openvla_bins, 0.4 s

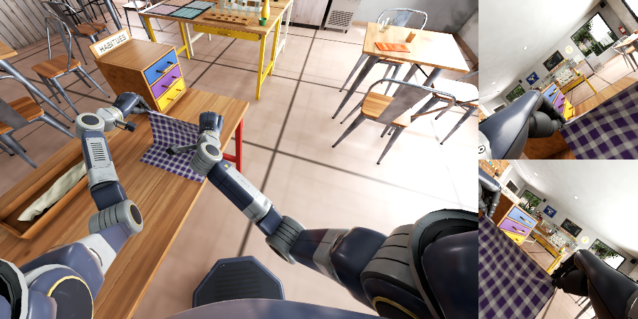R -112 -122 667, -3 -4 100, -4 -100 -4, 0, tips 15 47 124, 24 54 127, 2 48 126, -12 45 120, -27 49 109. L -379 -207 727, 15 -2 99, -19 98 5, 0, tips 10 -47 123, 21 -49 125, 3 -53 127, -11 -44 120, -28 -49 109. Base. Head -6 54. Camera 661, 0 -58 -81

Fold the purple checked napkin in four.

137 122 156 122 128 128 0 128 128 128 128 128 128 128 128 128 128 128 128 128 128 128 136 121 156 123 125 129 1 128 128 128 128 128 128 128 128 128 128 128 128 128 128 128 128 128 128 128 128
